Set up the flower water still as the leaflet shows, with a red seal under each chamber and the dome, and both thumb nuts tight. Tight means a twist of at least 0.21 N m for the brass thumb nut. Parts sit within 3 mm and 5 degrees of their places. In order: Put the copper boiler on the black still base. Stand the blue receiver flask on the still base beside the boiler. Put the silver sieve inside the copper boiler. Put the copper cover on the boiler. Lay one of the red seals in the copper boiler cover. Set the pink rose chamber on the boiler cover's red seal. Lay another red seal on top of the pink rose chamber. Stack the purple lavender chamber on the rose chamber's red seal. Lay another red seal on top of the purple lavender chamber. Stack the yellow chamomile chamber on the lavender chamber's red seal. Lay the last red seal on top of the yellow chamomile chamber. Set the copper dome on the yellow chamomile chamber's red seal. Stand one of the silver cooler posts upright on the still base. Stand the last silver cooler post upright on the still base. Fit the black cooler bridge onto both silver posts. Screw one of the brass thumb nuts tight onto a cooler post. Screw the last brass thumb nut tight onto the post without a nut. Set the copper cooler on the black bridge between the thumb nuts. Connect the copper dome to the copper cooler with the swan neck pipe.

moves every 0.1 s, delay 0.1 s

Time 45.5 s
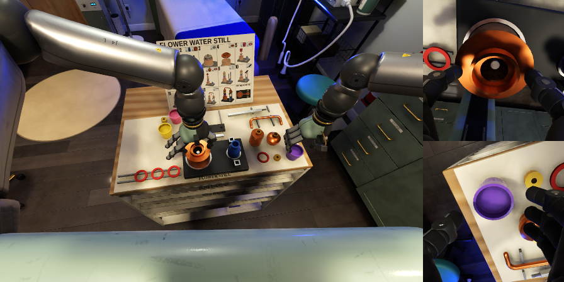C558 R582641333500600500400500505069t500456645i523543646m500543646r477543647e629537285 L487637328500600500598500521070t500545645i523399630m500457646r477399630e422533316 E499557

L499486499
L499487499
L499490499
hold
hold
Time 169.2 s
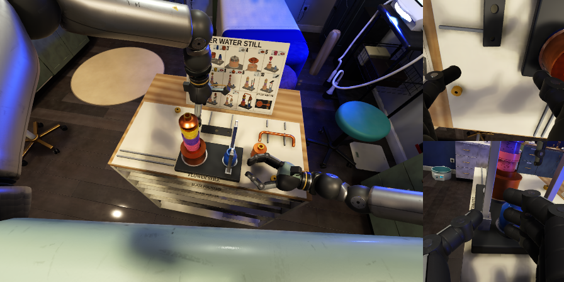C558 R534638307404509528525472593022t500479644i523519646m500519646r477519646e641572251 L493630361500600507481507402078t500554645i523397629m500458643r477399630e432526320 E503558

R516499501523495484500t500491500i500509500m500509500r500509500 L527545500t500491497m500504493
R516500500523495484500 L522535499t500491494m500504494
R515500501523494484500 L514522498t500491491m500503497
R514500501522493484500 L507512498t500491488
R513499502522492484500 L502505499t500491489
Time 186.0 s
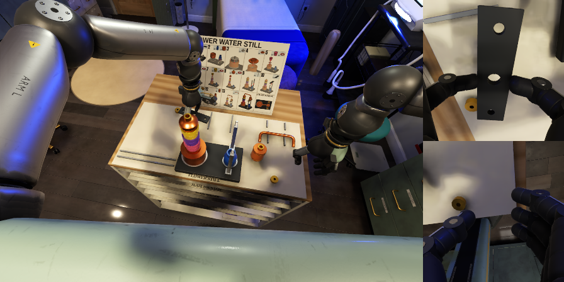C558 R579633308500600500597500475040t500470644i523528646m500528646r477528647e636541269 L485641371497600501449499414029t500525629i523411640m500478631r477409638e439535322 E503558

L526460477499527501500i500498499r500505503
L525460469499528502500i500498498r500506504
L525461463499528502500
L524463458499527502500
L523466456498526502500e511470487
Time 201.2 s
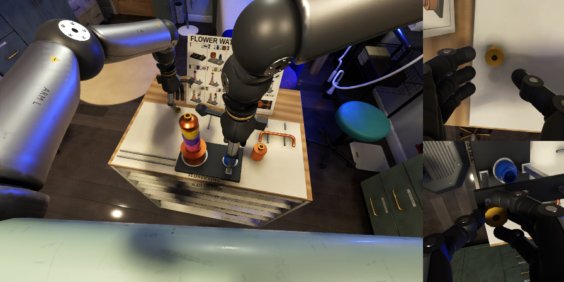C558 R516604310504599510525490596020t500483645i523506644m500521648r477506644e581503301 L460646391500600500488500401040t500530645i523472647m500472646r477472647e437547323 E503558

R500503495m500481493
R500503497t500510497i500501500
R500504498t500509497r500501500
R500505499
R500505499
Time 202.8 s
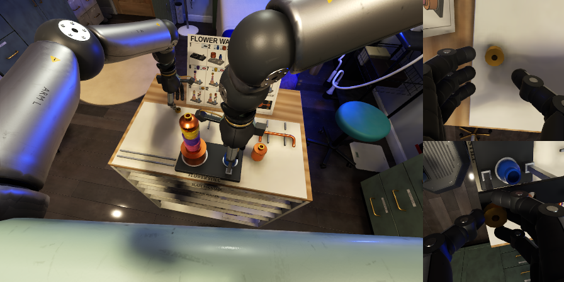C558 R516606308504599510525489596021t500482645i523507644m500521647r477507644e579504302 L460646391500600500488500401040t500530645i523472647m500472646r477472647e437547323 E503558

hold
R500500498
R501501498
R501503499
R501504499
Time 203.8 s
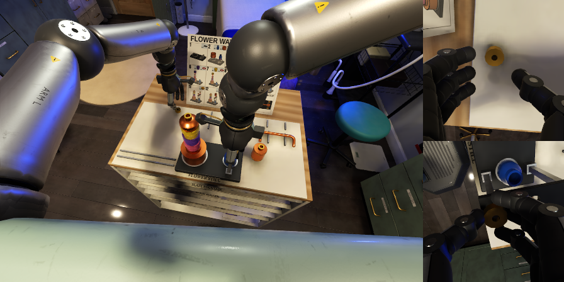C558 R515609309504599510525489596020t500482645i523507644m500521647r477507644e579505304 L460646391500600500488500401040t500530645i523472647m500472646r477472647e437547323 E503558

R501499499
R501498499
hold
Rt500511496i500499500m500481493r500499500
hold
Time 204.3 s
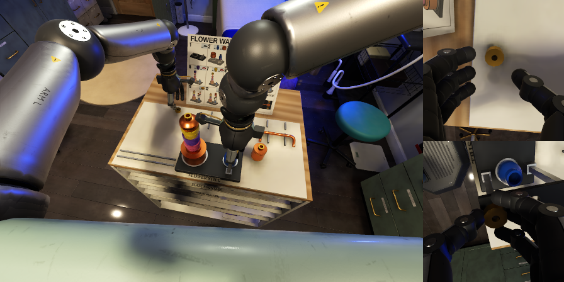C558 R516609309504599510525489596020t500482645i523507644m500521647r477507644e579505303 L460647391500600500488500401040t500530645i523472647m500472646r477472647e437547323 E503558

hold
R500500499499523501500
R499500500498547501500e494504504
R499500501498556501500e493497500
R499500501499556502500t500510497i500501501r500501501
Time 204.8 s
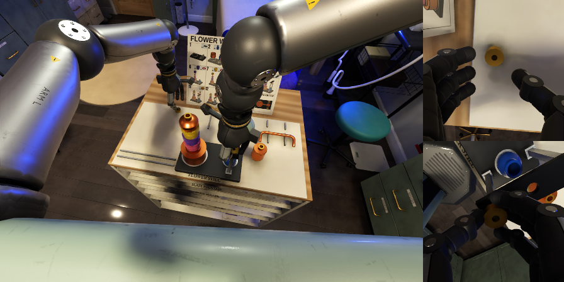C558 R515609309507600504572492569020t500482645i523506644m500520647r477506644e577505304 L460646391500600500488500401040t500530645i523472647m500472646r477472647e437547323 E503558

R499500500500557503500e504507503
R500500500500557503500
R501500501500557503500t500510497m500484495
R501500500501557502500t500509497m500485495e511511503
R501500500501557502500i500501500r500501500e507499497
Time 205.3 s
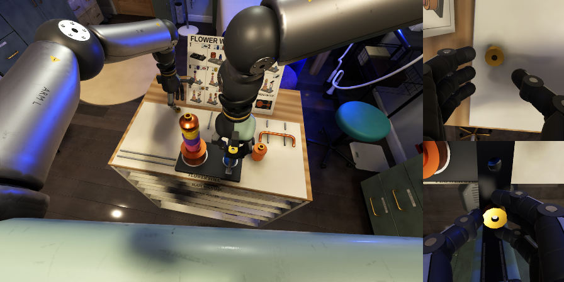C558 R515609309504600498598496480021t500482645i523507645m500520647r477507645e580509305 L460646391500600500488500401040t500530645i523472647m500472646r477472647e437547324 E503558

R501500499502556502500t500508497m500486496
R501500499503556502500e508504500
R501501499502557501500i500501500r500501500 L500499498
R502500500501556501500t500509497m500485495
R502500500501556500500m500484495e503503501
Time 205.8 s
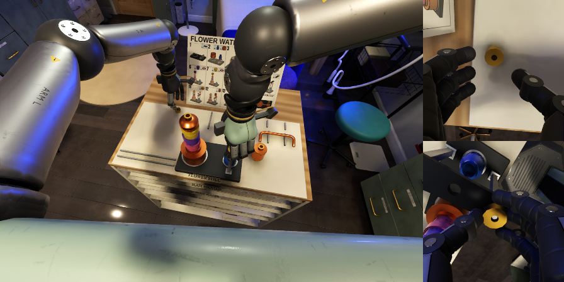C558 R515609310500600500531500405021t500481645i523508645m500520647r477508645e584511305 L460646391500600500488500401040t500530645i523472647m500472646r477472647e437547324 E503558

R501501499501557500500t500510496i500499500r500499500e498493497
R501500499500557500500t500511496
R501500499500557500500e502504501
R501500499500557500500
R501500498500556500500m500485496e500500500
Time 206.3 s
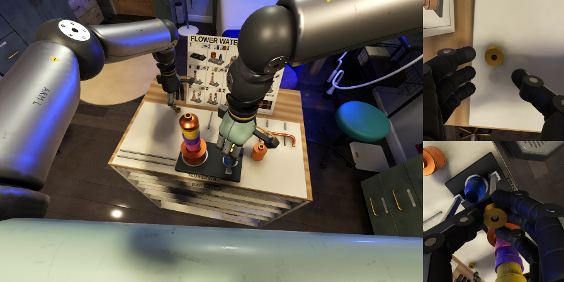C558 R516609310500600500431500427021t500481645i523508645m500520647r477507645e585511305 L460646391500600500488500401040t500530645i523472647m500472646r477472647e437547324 E503558

R501500498500557500500e498494498
R501500498501557500500t500510497
R501500497501556500500e500503501
R500500497500556500500t500509497i500501500m500486496r500501500
R500500498499557500500t500506498m500490497
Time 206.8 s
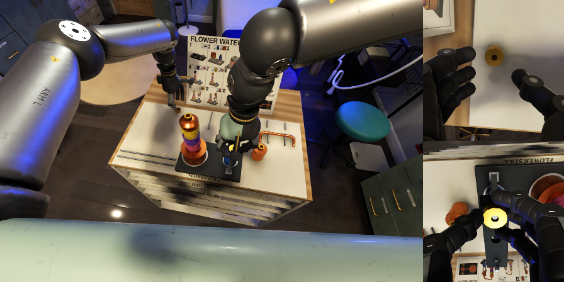C558 R516609309500600501403500525021t500481646i523507645m500520647r477507645e586511304 L460647391500600500488500401040t500530645i523472647m500472646r477472647e437547324 E503558

R500500498500557500500t500502499i500501500m500496499r500501500e499503502
R500500498500552500500t500499500m500501500e496492497
R500500498500533500500
Rt500499500i500501500r500501500
R500499499500502500500t500499500m500501500
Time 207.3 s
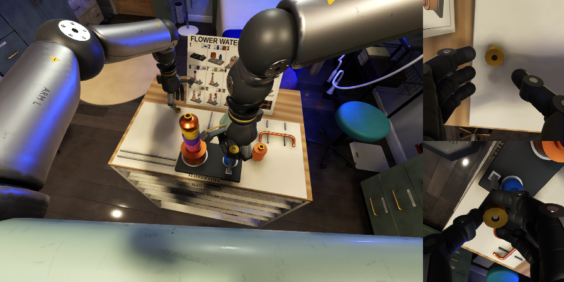C558 R516609309500600500453500588024t500480646i523508645m500522647r477508645e585511304 L460646391500600500488500401040t500530645i523472647m500472646r477472647e437547324 E503558

R500499499t500497500i500503500m500502500r500504500
Rt500493499i500510501m500506499r500510501
Rt500491499i500515501m500508499r500515501
Rt500494499i500514501m500506499r500514501
Ri500510501m500502500
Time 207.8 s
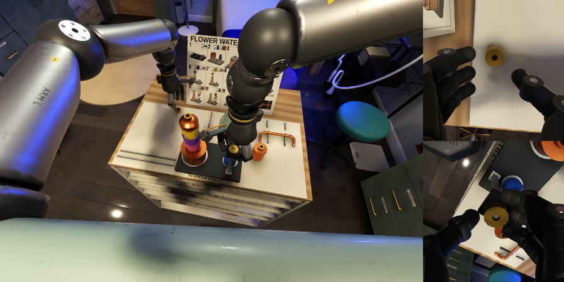C558 R516609309500600500453500588038t500473645i523521646m500529647r477521646e585511304 L460646391500600500488500401040t500530645i523472647m500472646r477472647e437547323 E503558

Rt500499500m500499500r500505501
Rm500497500
R500499499500501500500
R500499498500502500500
R500500499500497500500
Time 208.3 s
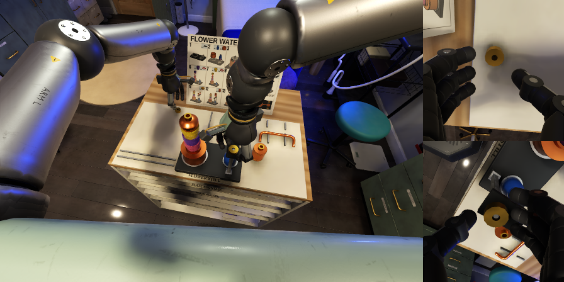C558 R516609309500600500454500589037t500472645i523526646m500527647r477526647e585511304 L460646391500600500488500401040t500530645i523472647m500472646r477472647e437547323 E503558

R500500501500475500500
R500499503500454500500e498493497
R500499502500445500500
R499499501500444500500
R499500500500443500500e496494498
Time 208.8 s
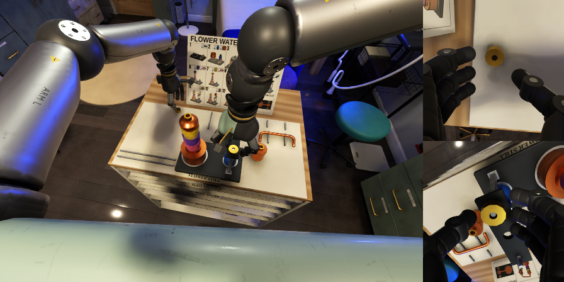C558 R516609310500600500409500541037t500472645i523526646m500527647r477526647e584508303 L460646391500600500488500401040t500530645i523472647m500472646r477472647e437547323 E503558

R499499499500443500500
R499499498501443500500
R498499498500443500500e496493497
R499499498500444500500
R499499498500444500500
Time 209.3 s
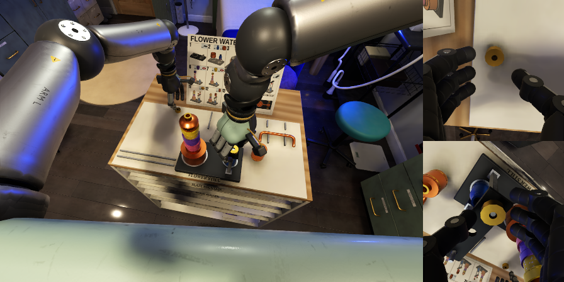C558 R515609310500600500427500431037t500472645i523526646m500527647r477526647e582504301 L460646391500600500488500401040t500530645i523472647m500472646r477472647e437547323 E503558

R500500497500443500500e495492496
R500500497500443500500
R500499497500444500500
R499499497500444500500e496493496
R500500498500443500500
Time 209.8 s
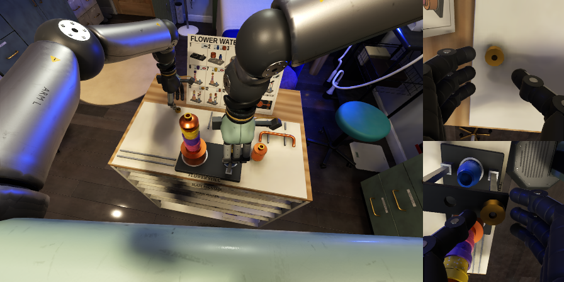C558 R515609309500600500514500401037t500472645i523526646m500527647r477526647e580501300 L460646391500600500488500401040t500530645i523472647m500472646r477472647e437547323 E503558

R501500498500443500500
R502499498500443500500e497492496
R501499497500443500500
R501499498500444500500
R502500498500444500500e497493495
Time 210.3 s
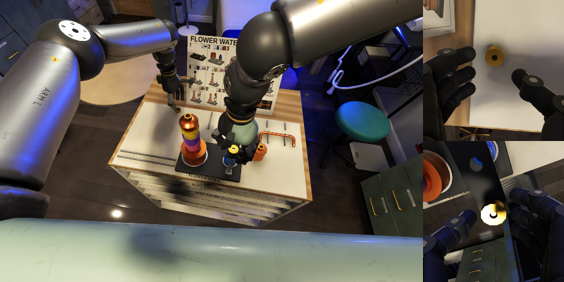C558 R515609308500600500597500475037t500472645i523526646m500527647r477526647e578496297 L460647391500600500488500401040t500530645i523472647m500472646r477472647e437547324 E503558

R502500499500443501500
R501499499500444501500
R501499499500443500500e495493495
R502499500501443500500t500502500i500498500m500498500r500498500
R501499500500444500500t500505500i500495500m500494500r500494500
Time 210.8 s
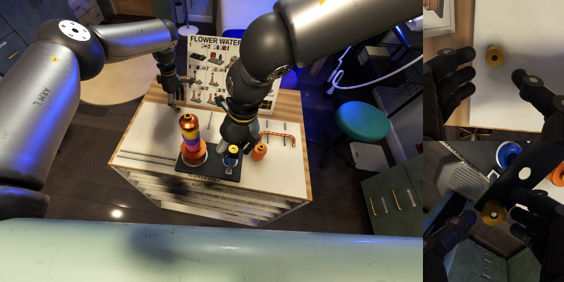C558 R516609309500600500576500565037t500472645i523526646m500527647r477526647e576492294 L460646391500600500488500401040t500530645i523472647m500472646r477472647e437547323 E503558

R501499500500443500500t500509500i500492500m500491500r500491500e493493495
R501499500500443500500t500510500i500496500m500495500r500495500
R501499500500449500500t500505500i500495500m500495500r500494500
R501500499500471500500t500499500i500495500m500499500r500496500
Rt500501500i500499500r500499500
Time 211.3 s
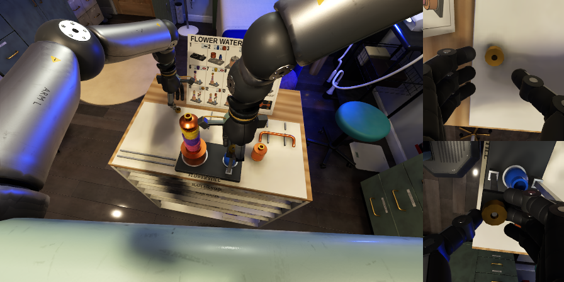C558 R517609310500600500486500599024t500479645i523518646m500521647r477517647e573488291 L460647391500600500488500401040t500530645i523472647m500472646r477472647e437547324 E503558

R501500498t500507498i500499500m500497499r500499499
R501500498500507500500t500511496i500499499m500495498r500497498
R500500497500527500500t500507498i500500499m500496499r500499499e501503503
R499500496500547500500i500499499m500494498r500499499
R498499497500555500500t500505499m500492498r500499500
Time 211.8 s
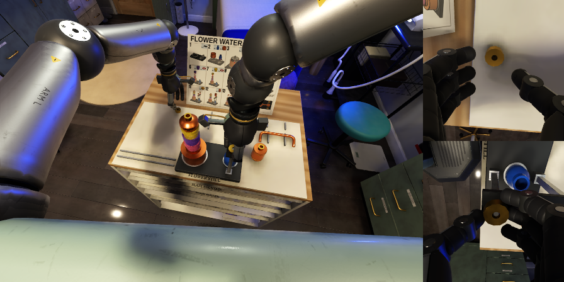C558 R517610309500600500513500599022t500482644i523517646m500522647r477515645e574489291 L460647391500600500488500401040t500530645i523472647m500472646r477472647e437547324 E503558

R498499498500556500500t500506498i500499500e504508506
R498499498500557500500t500508498i500498500m500491498r500498500
R498499499501557500500t500509497r500498500
R498499499501556500500t500510496i500497499m500490497r500497499e503508507
R498499499500556500500t500510496m500488496
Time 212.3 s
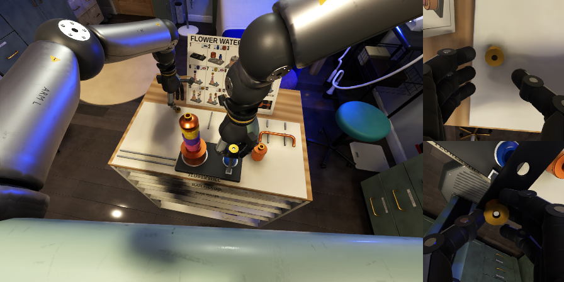C558 R516609308500600500593500538021t500483644i523515645m500522647r477513645e576493294 L460646391500600500488500401040t500530645i523472647m500472646r477472647e437547323 E503558

R499499500500556500500e503508506
R499499500500557500500t500511496i500497499m500487496r500498499
R499499500500557500500r500498500e503508506
R499499500500557500500i500498500r500499500
R499499501500556500500
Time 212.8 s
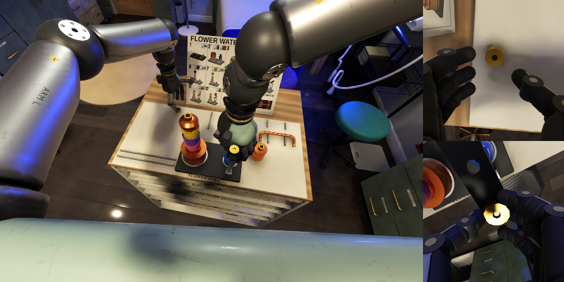C558 R515609309500600500571500430021t500483644i523513645m500522647r477510644e578498298 L460646391500600500488500401040t500530645i523472647m500472646r477472647e437547323 E503558

R500499501501557500500e504508505
R501499501501556500500
R501499500500556500500e504508505
R501499500500557500500
R502500500500557500500e505508504
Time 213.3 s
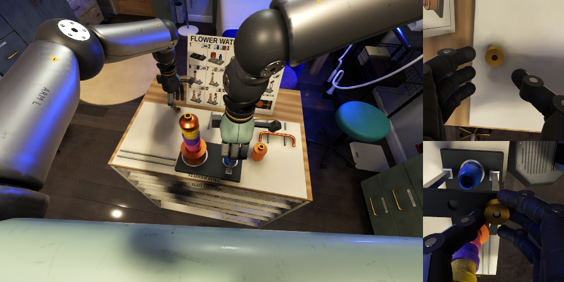C558 R515610310500600500473500404021t500483644i523513645m500522647r477510644e580502301 L460646391500600500488500401040t500530645i523472647m500472646r477472647e437547323 E503558

R502500500500556500500
R502499500501557500500
R502499499501557500500e504508504
R502499498500557500500
R502499498500556500500e504507503
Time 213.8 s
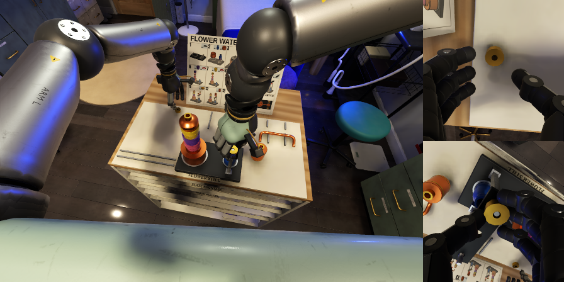C558 R516609310500600500406500467021t500483644i523513645m500522647r477510644e583505302 L460646391500600500488500401040t500530645i523472647m500472646r477472647e437547323 E503558

R502500498500556500500
R502499497500557500500
R502499497500557500500t500507498m500490497e503507503
R500500497500556500500t500502499i500499500m500497499
R500499497500551500500t500499500i500501500m500501500
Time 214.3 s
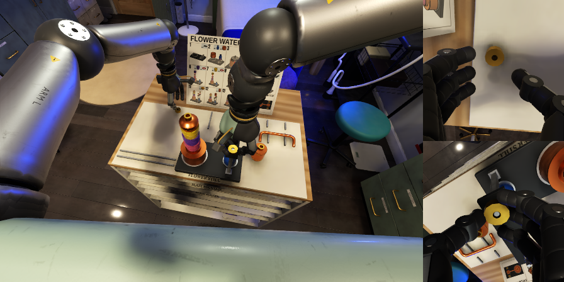C558 R517610310500600500425500566021t500483645i523513645m500522647r477510644e585510304 L460646391500600500488500401040t500530645i523472647m500472646r477472647e437547323 E503558

R500499498500531500500r500501500
R500500498501510500500t500499500i500502500m500501500r500502500
Rt500499500i500502500m500501500
R500499499500500500500t500497500i500504500m500503500r500504500
R500499499t500491500i500509501m500506500r500510501
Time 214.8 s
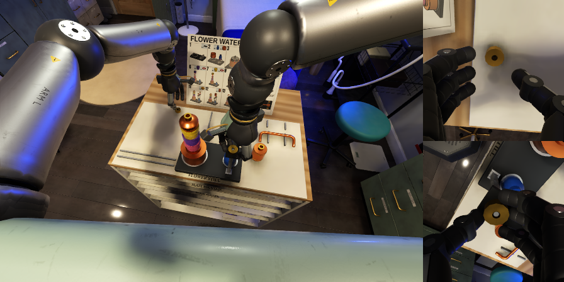C558 R517610309500600500454500589025t500481645i523515645m500524647r477512644e586512305 L460646391500600500488500401040t500530645i523472647m500472646r477472647e437547323 E503558

Rt500491500i500510501m500506499r500512502
Ri500508501m500503499r500511502
Ri500505501m500499499
hold
R500499499500501500500m500497500r500502500
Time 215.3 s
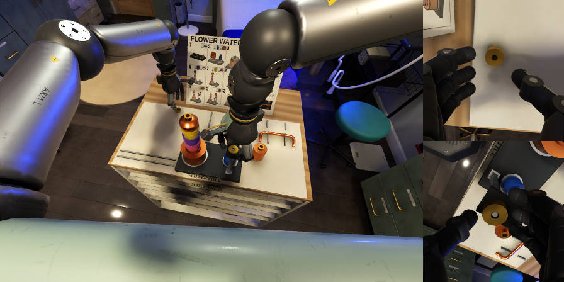C558 R517610309500600500455500589038t500472645i523525647m500528646r477525646e586512305 L460646391500600500488500401040t500530645i523472647m500472646r477472647e437547323 E503558

R500499499500496500500i500501500m500498500e498497499
R499499500500475500500e496494498
R498499501500454500500
R498499500500445500500
R499499500500443500500e495493497
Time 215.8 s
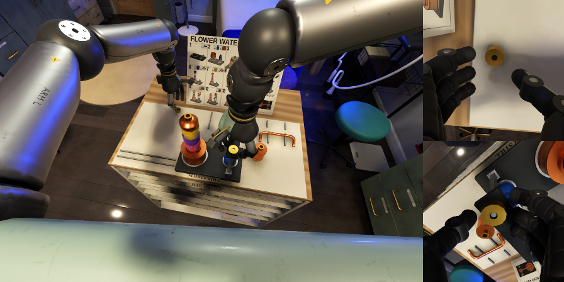C558 R516610310500600500414500551037t500472645i523526647m500527646r477526646e585509304 L460647391500600500488500401040t500530645i523472647m500472646r477472647e437547323 E503558

R499499499500444500500
R498499499500443500500
R499500499501444500500e495493497
R499500498500443500500
R499499498500443500500
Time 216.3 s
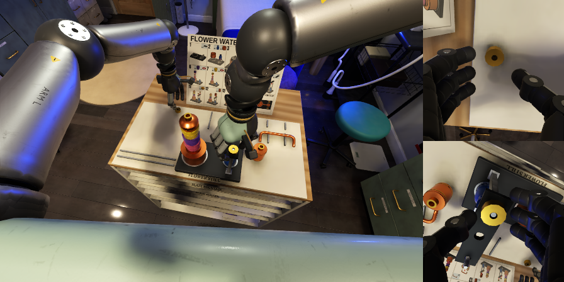C558 R515610310500600500409500459037t500472645i523526647m500527646r477526646e583506302 L460646391500600500488500401040t500530645i523472647m500472646r477472647e437547323 E503558

R499499498500443500500e496493497
R499499497500443500500
R499499497500443500500
R500500497500444500500e496493496
R500500497500444500500
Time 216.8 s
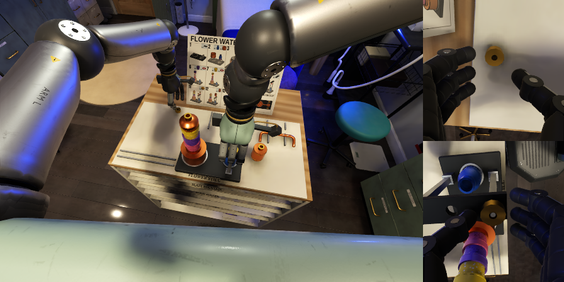C558 R515610309500600500502500400037t500472645i523526647m500527646r477526646e580501300 L460646391500600500488500401040t500530645i523472647m500472646r477472647e437547323 E503558

R500499497500443500500
R500499497500443500500e497492496
R501499498500444500500
R502499498500443500500
R502499498500444500500e497493495
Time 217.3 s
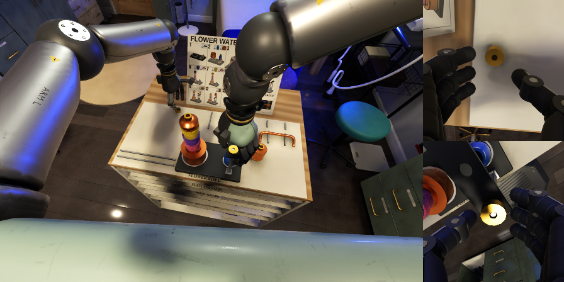C558 R515610308500600500583500445037t500472645i523526647m500527646r477526646e578497298 L460646391500600500488500401040t500530645i523472647m500472646r477472647e437547324 E503558

R502499499500443501500
R502499499500444500500e497493495
R502499499500444500500
R501499499500443500500e495492495
R501499499500443500500t500502500i500498500m500498500r500498500
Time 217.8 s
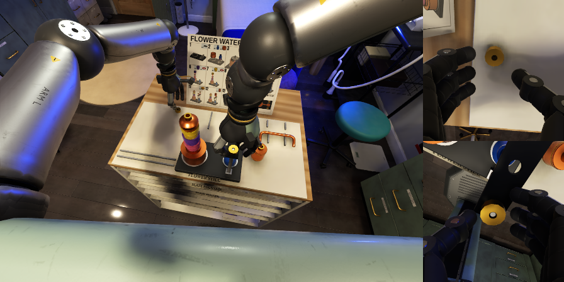C558 R516609309500600500583500555037t500472645i523526647m500527646r477526646e576492294 L460646391500600500488500401040t500530645i523472647m500472646r477472647e437547323 E503558

R501500500500444500500t500505500i500494500m500495500r500495500
R501500500500443500500t500509500i500491500m500491500r500491500e495494495
R501499500500443500500t500510500i500495500m500490500r500494500
R501499500500448500500t500505500i500495500m500495500r500495500
R501500499500470500500t500501500i500499500m500499500r500500501
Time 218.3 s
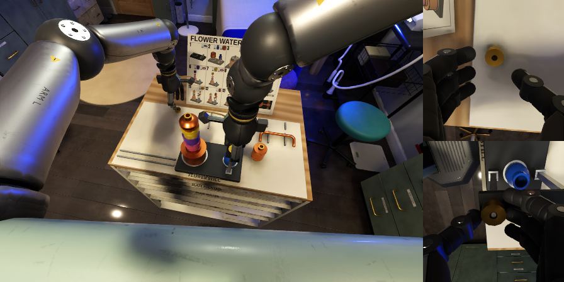C558 R517609309501600500503500600023t500479645i523519647m500520647r477519646e574489292 L460646391500600500488500401040t500530645i523472647m500472646r477472647e437547323 E503558

Rt500504498i500497499m500497498r500498499
R500499498500500500500t500509496i500496498m500494497r500496498
R500499498500507500500t500512495i500494498m500492497r500494498
R500499498500527501500e502502502
R499499497500547501500m500490497
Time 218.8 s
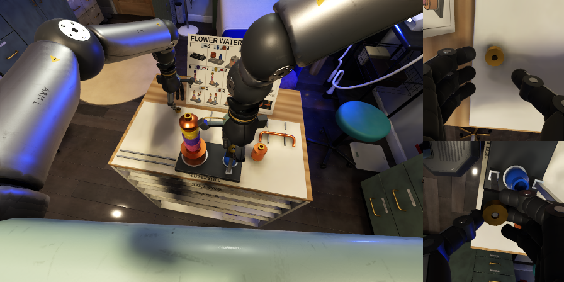C558 R517609309500600500496500600021t500482644i523514645m500521646r477515645e573489291 L460646391500600500488500401040t500530645i523472647m500472646r477472647e437547323 E503558

R499499497500555500500t500509497m500489497
R499499497500556500500i500499500r500499500
R498499498500557500500i500499500m500488497e503508506
R498499498500557500500r500499500
R498499498500556500500
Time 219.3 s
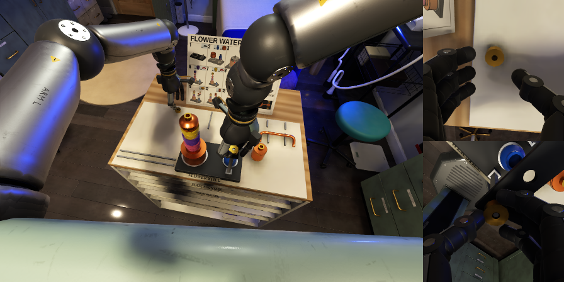C558 R516609308500600500584500555021t500482644i523512645m500521647r477512645e576492294 L460646391500600500488500401040t500530645i523472647m500472646r477472647e437547323 E503558

R498499499500557500500e502508507
R498499500500557500500
R498499500500556500500
R499499500500556500500e503508506
R499499501500557500500
